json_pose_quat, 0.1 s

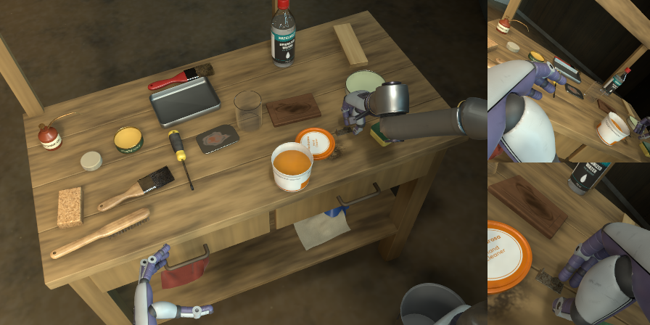R 571 -452 56, 0 0 -100, 85 -52 0, 23, tips 16 32 137, 24 71 139, 5 72 138, -14 70 133. L 561 202 201, -19 -93 -31, -98 20 0, 106, tips 15 27 126, 30 -130 128, 5 -131 128, -19 -131 124. Camera 172 389 1143, 42 -41 -81, -76 -65 -7
{"right": {"position": [0.571, -0.452, 0.056], "rotation": [0.001, -0.872, -0.489, -0.001], "gripper": 0.023, "thumb": [0.016, 0.032, 0.137], "index": [0.024, 0.071, 0.139], "middle": [0.005, 0.072, 0.138], "ring": [-0.014, 0.070, 0.133]}, "left": {"position": [0.561, 0.202, 0.201], "rotation": [0.456, 0.511, -0.627, 0.371], "gripper": 0.106, "thumb": [0.015, 0.027, 0.126], "index": [0.030, -0.130, 0.128], "middle": [0.005, -0.131, 0.128], "ring": [-0.019, -0.131, 0.124]}}

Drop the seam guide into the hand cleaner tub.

{"right": {"position": [0.593, -0.461, 0.057], "rotation": [0.001, -0.870, -0.493, -0.001], "gripper": 0.041, "thumb": [0.016, 0.023, 0.137], "index": [0.025, 0.080, 0.138], "middle": [0.005, 0.081, 0.138], "ring": [-0.014, 0.081, 0.134]}, "left": {"rotation": [0.456, 0.512, -0.628, 0.370], "thumb": [0.016, 0.028, 0.126], "middle": [0.005, -0.130, 0.128], "ring": [-0.019, -0.132, 0.124]}}
